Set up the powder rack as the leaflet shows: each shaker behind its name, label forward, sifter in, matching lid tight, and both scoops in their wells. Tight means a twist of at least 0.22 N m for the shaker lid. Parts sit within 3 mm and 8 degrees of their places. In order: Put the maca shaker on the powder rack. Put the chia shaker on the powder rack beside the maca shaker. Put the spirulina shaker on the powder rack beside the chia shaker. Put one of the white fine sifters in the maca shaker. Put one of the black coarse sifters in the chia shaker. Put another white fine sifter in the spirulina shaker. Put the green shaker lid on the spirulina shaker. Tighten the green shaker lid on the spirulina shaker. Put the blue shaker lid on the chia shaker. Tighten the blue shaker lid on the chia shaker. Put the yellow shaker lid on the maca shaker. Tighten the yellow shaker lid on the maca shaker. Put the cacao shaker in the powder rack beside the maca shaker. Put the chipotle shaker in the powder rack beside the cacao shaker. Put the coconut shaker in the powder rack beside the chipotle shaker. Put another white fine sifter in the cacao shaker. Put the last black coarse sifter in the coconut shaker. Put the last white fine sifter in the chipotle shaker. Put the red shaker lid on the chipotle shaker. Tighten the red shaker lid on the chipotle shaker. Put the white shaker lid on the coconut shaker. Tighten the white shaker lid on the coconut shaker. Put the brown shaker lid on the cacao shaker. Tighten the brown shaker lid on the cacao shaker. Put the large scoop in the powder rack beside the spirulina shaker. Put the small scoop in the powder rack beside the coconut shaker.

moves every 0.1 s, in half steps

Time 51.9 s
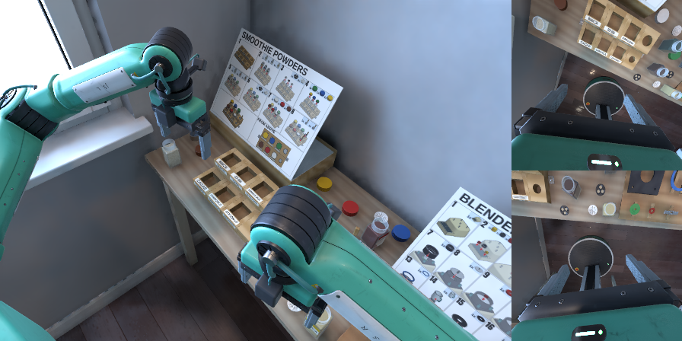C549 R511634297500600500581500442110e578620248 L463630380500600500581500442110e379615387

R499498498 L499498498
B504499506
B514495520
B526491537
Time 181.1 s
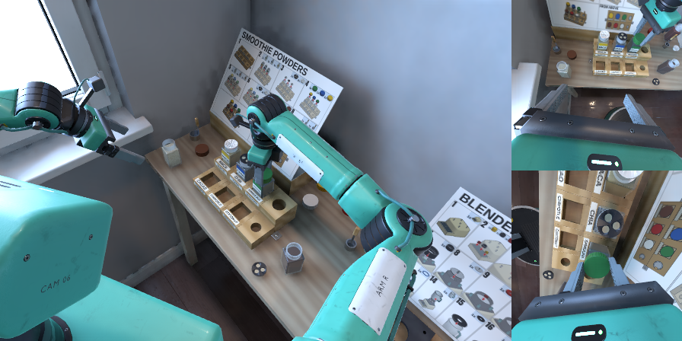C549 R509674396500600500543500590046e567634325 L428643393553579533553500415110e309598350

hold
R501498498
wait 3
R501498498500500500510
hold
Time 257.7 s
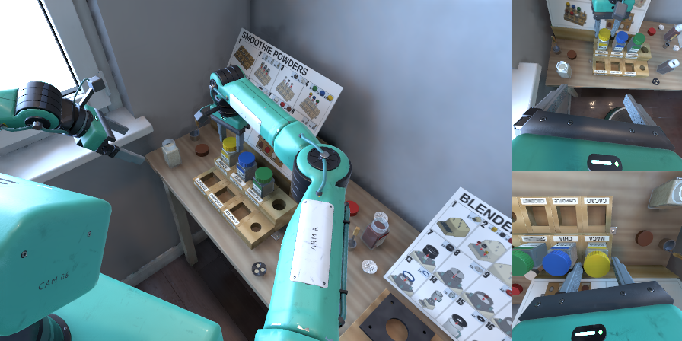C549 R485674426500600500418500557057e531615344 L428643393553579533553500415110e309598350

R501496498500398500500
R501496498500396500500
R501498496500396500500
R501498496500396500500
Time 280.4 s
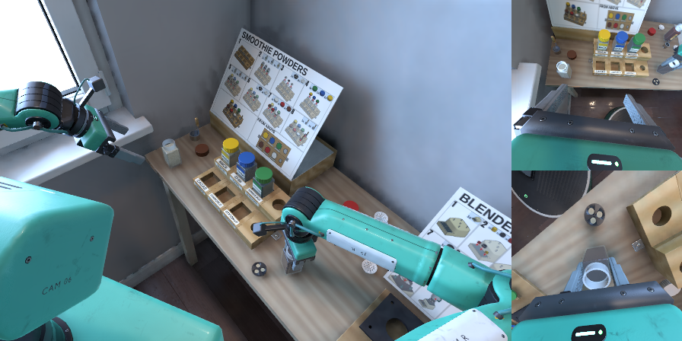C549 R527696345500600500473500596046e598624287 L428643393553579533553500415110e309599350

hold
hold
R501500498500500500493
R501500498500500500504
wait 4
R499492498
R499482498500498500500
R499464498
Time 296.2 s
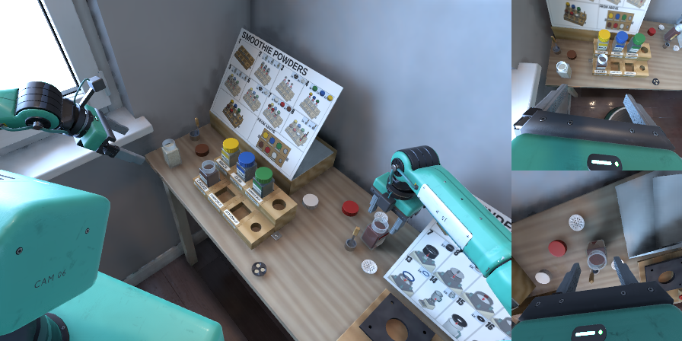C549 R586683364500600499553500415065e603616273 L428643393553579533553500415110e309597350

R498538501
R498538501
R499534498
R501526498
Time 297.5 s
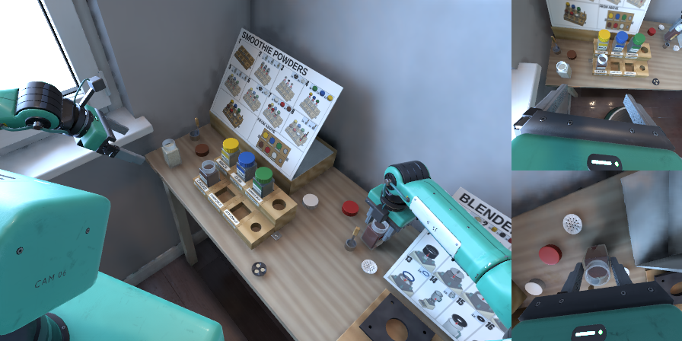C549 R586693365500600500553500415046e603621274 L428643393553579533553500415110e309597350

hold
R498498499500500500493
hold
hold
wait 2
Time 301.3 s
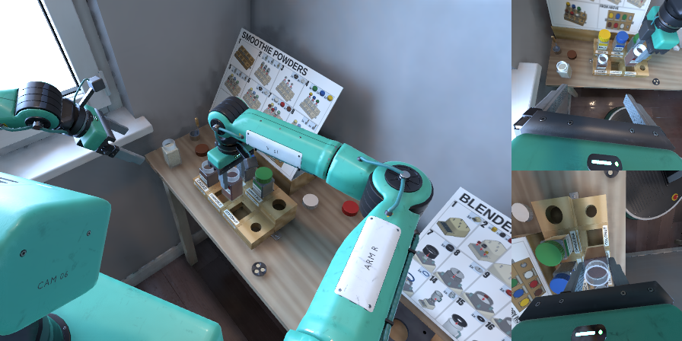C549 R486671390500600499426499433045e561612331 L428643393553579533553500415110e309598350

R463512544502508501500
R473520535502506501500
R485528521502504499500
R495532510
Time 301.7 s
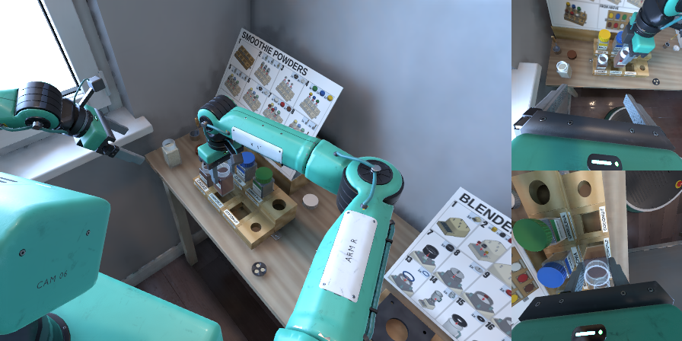C549 R481677397500600500423500436045e552615336 L428643393553579533553500415110e309598350

R501528502
R501522498
R503514497
R502508499
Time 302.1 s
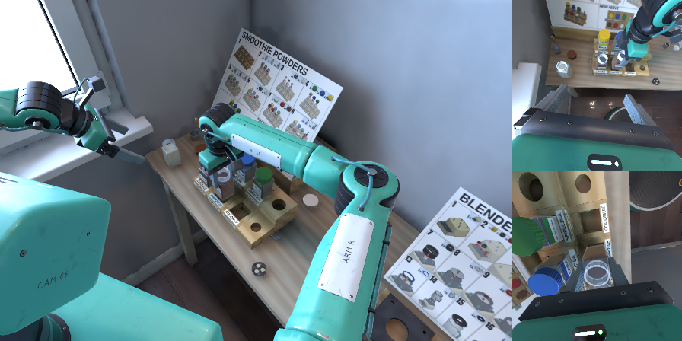C549 R481682397500600500423500436045e551618337 L428643393553579533553500415110e309598350

hold
R501498498
hold
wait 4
R503496497
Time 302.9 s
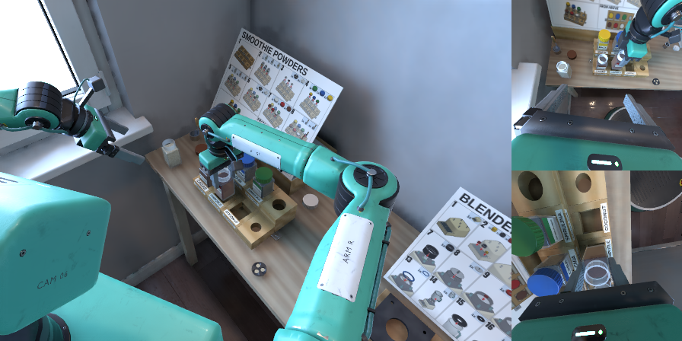C549 R481682397500600500423500436045e551618337 L428643393553579533553500415110e309598350

hold
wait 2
R501500496
R501502496
R501504498
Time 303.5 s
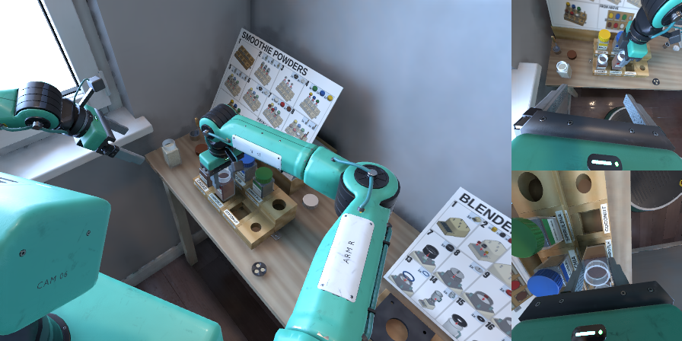C549 R481683397500600500423500436045e552619336 L428643393553579533553500415110e309598350

R499502498
R499502496
R501504496
R501506496
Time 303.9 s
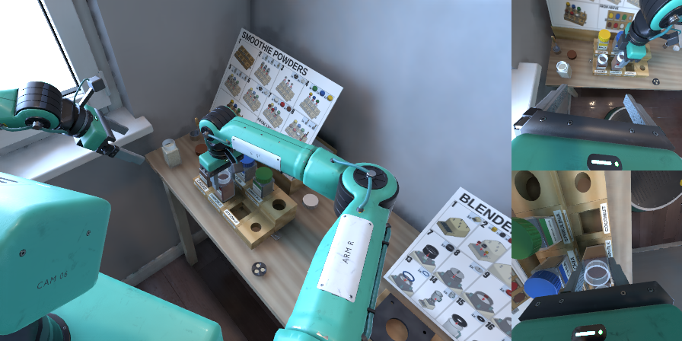C549 R481684397500600500423500436045e551619337 L428643393553579533553500415110e309598350

R501508498
R501498498
hold
hold
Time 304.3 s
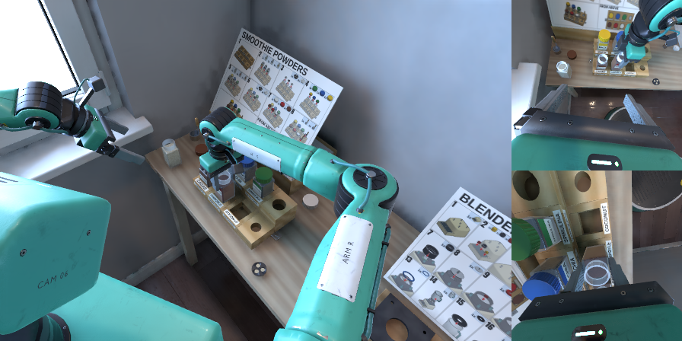C549 R481685397500600500423500436045e551620336 L428643393553579533553500415110e309598350

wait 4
R501496498
R500496500
hold
R501498498
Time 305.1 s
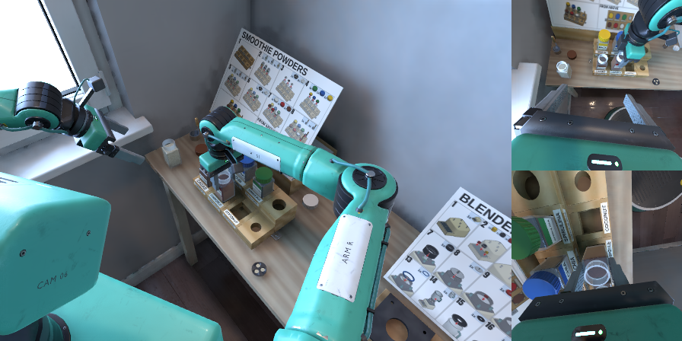C549 R481684397500600500423500436045e551620337 L428643393553579533553500415110e309598350

R501502498
R501506498
R501508498
R501506498
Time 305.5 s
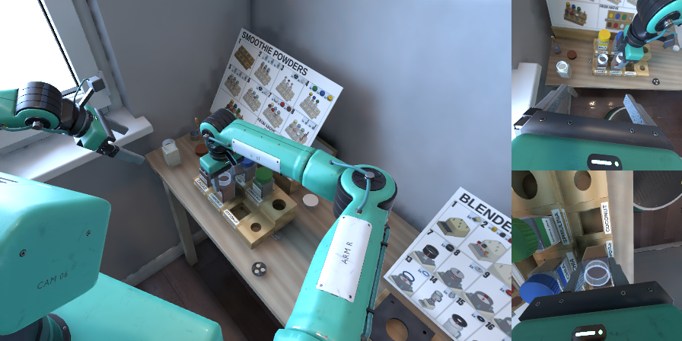C549 R481686397500600500423500436045e551621337 L428643393553579533553500415110e309598350

R499506498
R499506498
R501506498
R501506496
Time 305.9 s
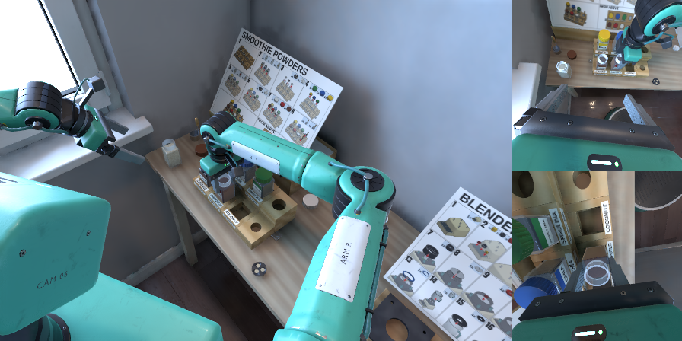C549 R481688397500600500423500436045e551622337 L428643393553579533553500415110e309598350

R501506496
R501506498
R501506498
R501506496
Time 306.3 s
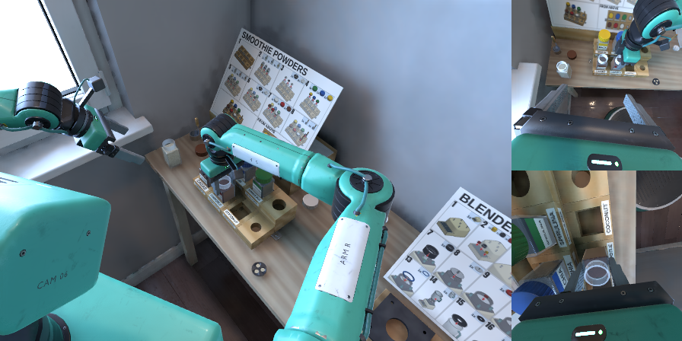C549 R481690397500600500423500436045e551623337 L428643393553579533553500415110e309598350

R501506496
R501510496
R501498498
hold
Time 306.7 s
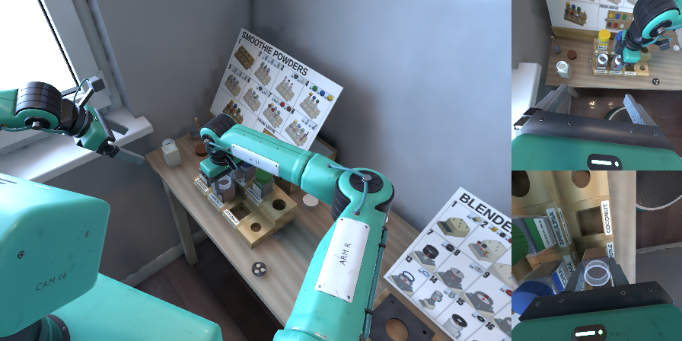C549 R481690397500600500423500436045e551623337 L428643393553578533553500415110e309598350

hold
hold
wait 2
R499498496500500500514
R499498496500500500507
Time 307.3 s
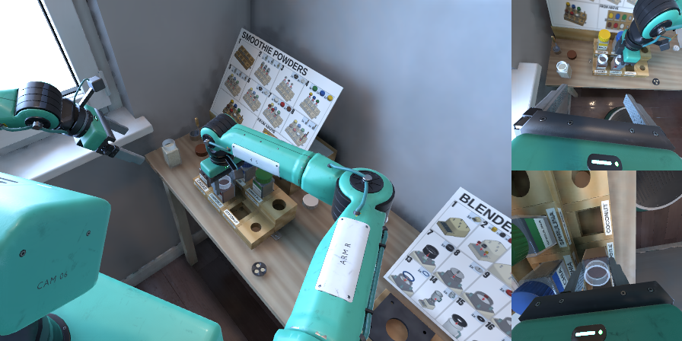C549 R481690397500600500423500436049e551623337 L428643393553579533553500415110e309598350

hold
R501498498
hold
hold
R501490498 L502498499500498500500
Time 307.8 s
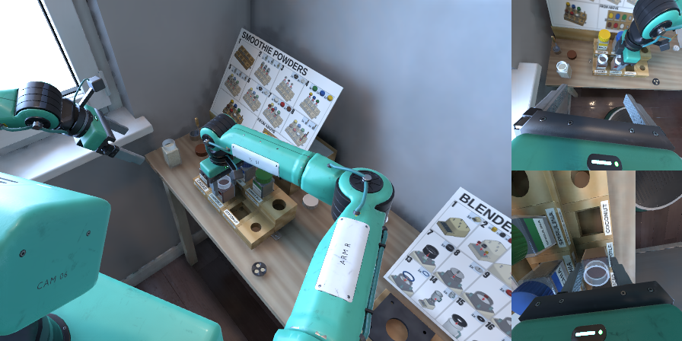C549 R481690397500600500423500436052e551623337 L428643393553579533553500415110e309598350

R501480498 L501496504499496502497
R501468498 L504496507497492505500
R502456499500500500493 L505496511497488505496
R502438499 L504496515496484507500
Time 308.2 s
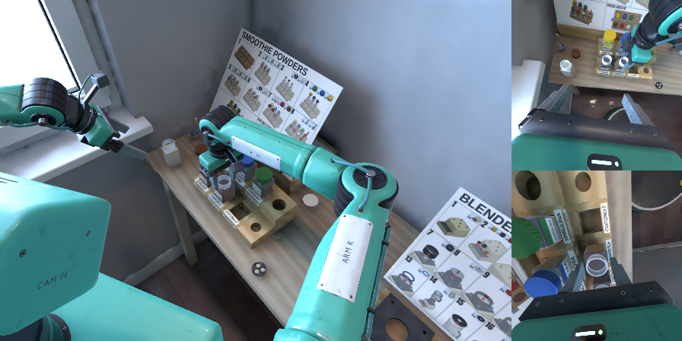C549 R481682397500600500423500436045e551619337 L428643395548581534559500419103e312595352

R505424496 L506494519494482508495
R523428479500498500507 L507494523493478510500
R540446457501494502500 L508496527491474511495
R554468441499492502500 L510494528491474511500
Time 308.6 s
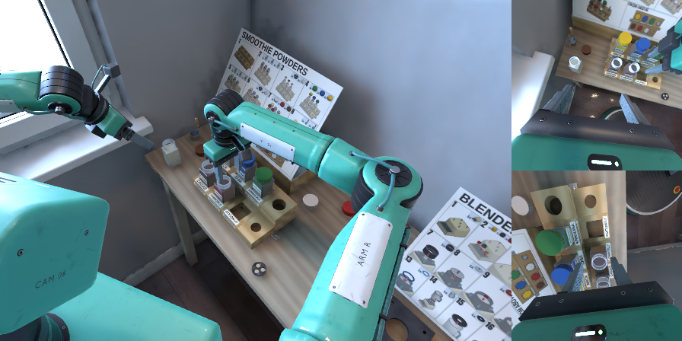C549 R487669391499600500425500434052e558612333 L430642402535586536572500431093e319588359

R560488433498492501500 L508494529488474510495e546460530
R561496430500492500500 L506494529488472510500
R561496429500490500500 L506494529488472510495
R565496429499490498500 L506494529488472508500
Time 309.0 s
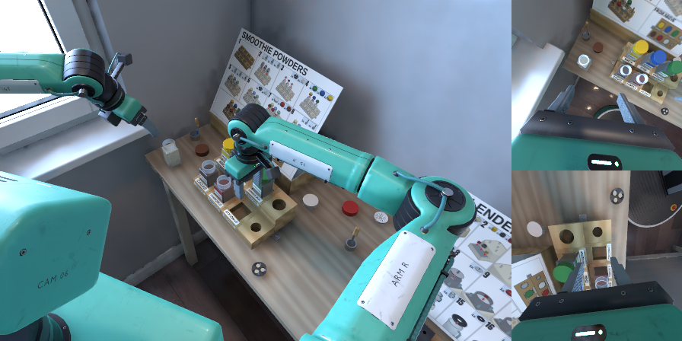C549 R500668376499600500430500429052e573611322 L431641409521592533585499448083e329580365

R568498433499492498504 L506492527488472508495
R571500436498492501500 L508494527488472508500
R576504439498492501500 L510498526487472506496
R580508444498492501497 L510502526487472506500
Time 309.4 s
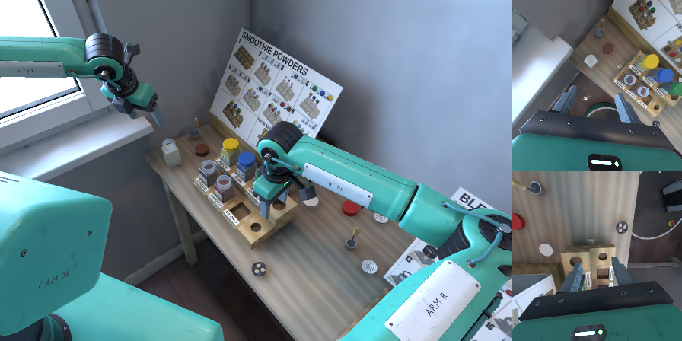C549 R516668363500600500434500425056e587612307 L433641415510596527595499468074e338576370

R581512450500490500500 L506504527487472506497e545486520
R583514455500492500500e544502423 L503508526488472503500
R586514459498492501500 L503512526490472501497
R586516465500492500500 L501518525490472501500
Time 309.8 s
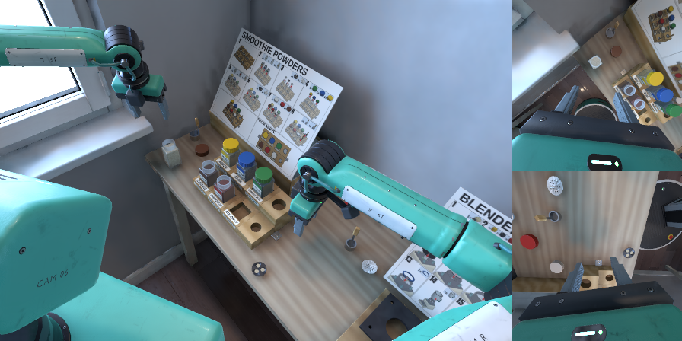C549 R535671354499600500439499421053e598612288 L434643422503598519599499489068e347573374

R584520468499494498500 L499522525490472501500
R587520469499494498500 L498526523492470500500
R585520469500492500500 L498528521492470500500
R582520468500492500500 L500532521491470498500
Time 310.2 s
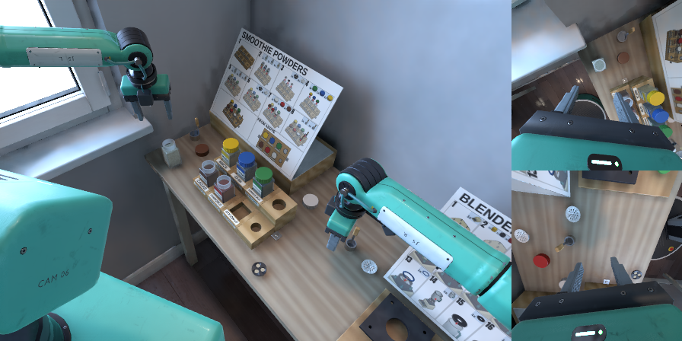C549 R554676347499600500444500417053e604615271 L434650427499599512599500512068e352576378

R579518469499494498500 L500532523493470498496
R573522471499494498500 L499534525493470498500
R568528474500494500500 L501534525493470498497
R555538482500496500500 L500532523493472498500
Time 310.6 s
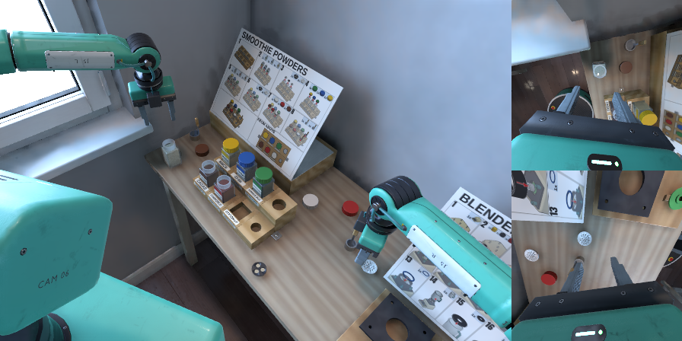C549 R569681342499600500447500415053e606616257 L434656432498600506595500532063e357580382

R545546489 L500534523493472496500e527518513
R530548498500498500500e499508498 L502538520495474495500
R521546502 L501542516495476497500
R514544504 L499542513498482499503
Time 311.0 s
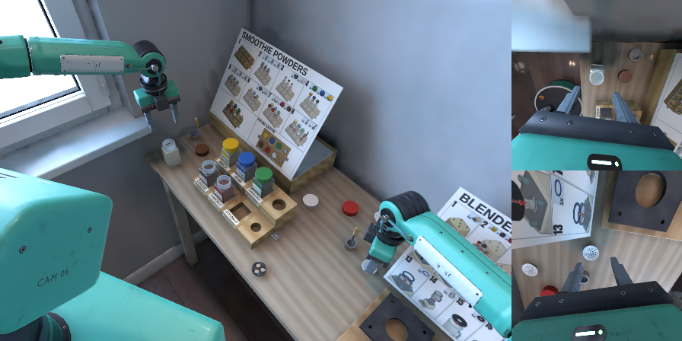C549 R577692341499600500449499414053e606618255 L435665437500600501586500550063e362583385

R508542506 L500546506498488499500
R506534507 L499540504499492498496e507540510
R505528505e499510513 L498534501500494500500e498544509
R504524501 L496526499
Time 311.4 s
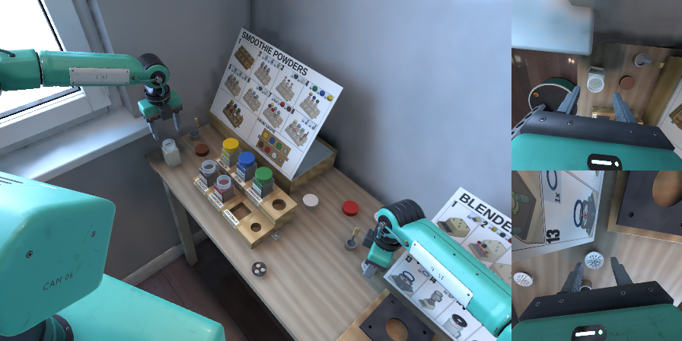C549 R579701343499600500449499414053e606622257 L435675438500600499582500557062e362591386

R503516503 L498518499502498499500
R502514499 L499514496
R500508500 L499508496
R500502500
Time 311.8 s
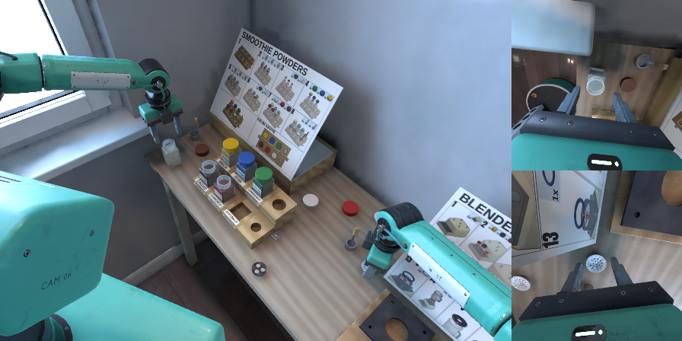C549 R579704343499600500449499414053e606622258 L435678438500600500582500557062e362592387

hold
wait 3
R498498499
R496498499
hold
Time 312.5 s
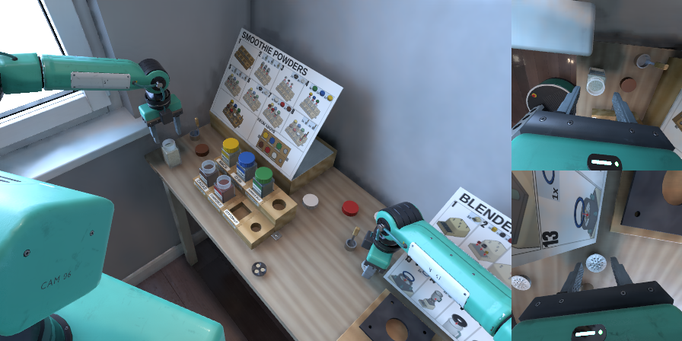C549 R579704343499600500449499414053e606623258 L435678438500600500582500557062e362592387

hold
hold
L499506498
L499514498500498500503
L498528499
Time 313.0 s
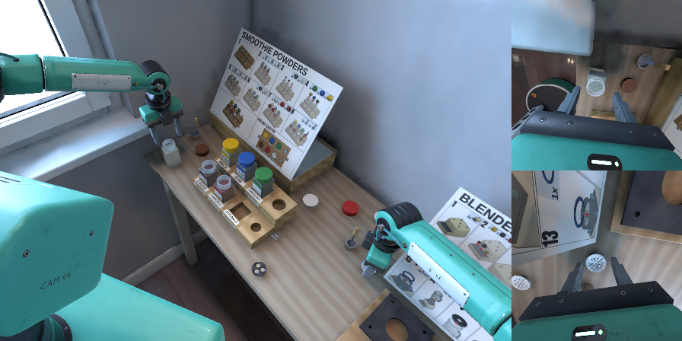C549 R579704343499600500449499414053e606623258 L435680438500600500582500558064e362593387

L497540497500500500496
L495548497
L496550499
L498542501
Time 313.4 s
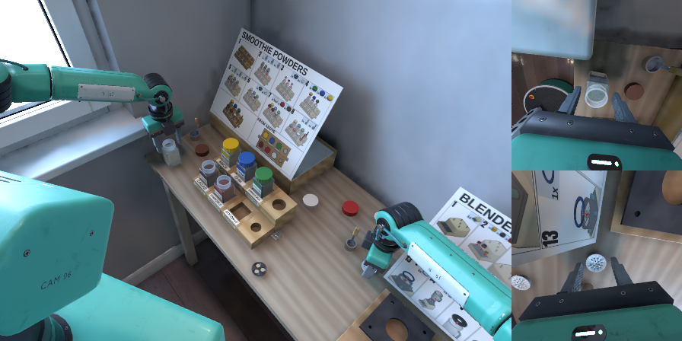C549 R579704343499600500449499414053e606623258 L434690438500600500582500558060e364599389

L499532498
L499520498
R498498499 L498512499
L498504499
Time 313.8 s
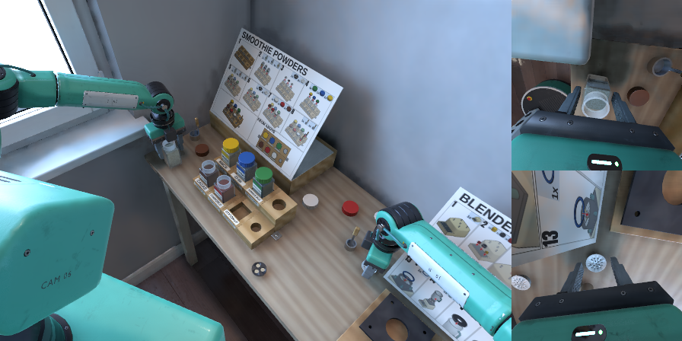C549 R579704343499600500449499414053e606623258 L434696438500600500582500558060e365602389

hold
hold
L499498498500500500493
hold
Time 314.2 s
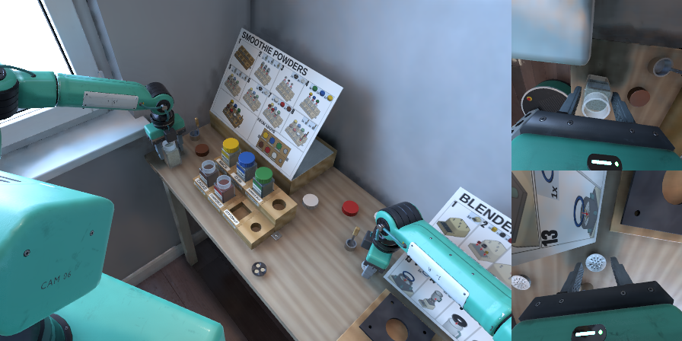C549 R579704343499600500449499414053e606623258 L434696438500600500582500558058e365602389

L499498498499500498493
hold
L498498499500500500493
hold
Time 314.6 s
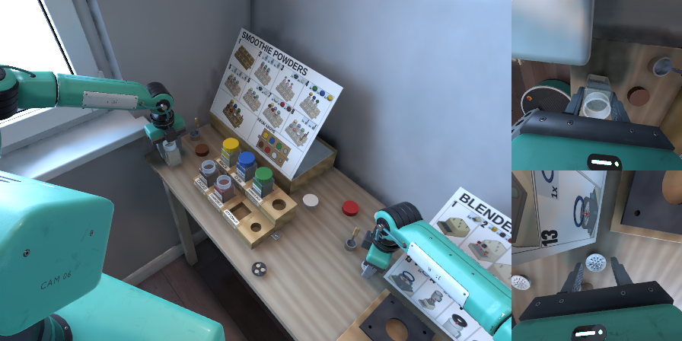C549 R579704343499600500449499414053e606623258 L434696438500600500582500558046e365602389

hold
hold
L498492499
L498482499
L497468497500498500500
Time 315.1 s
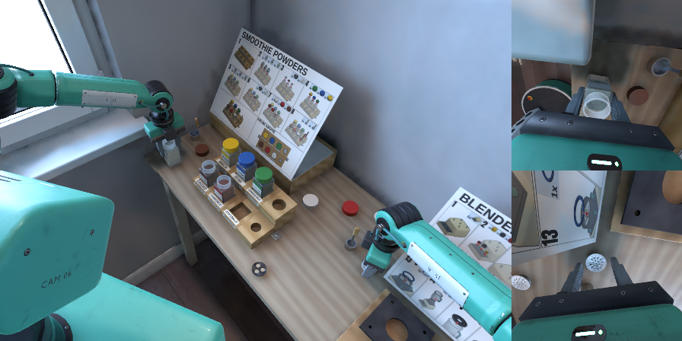C549 R579704344499600500449499414053e606623258 L434694438500600500581500558046e364601389

L496454495500496500500e496476495
L496440495
L495428495500496500500
L494418493500494500500
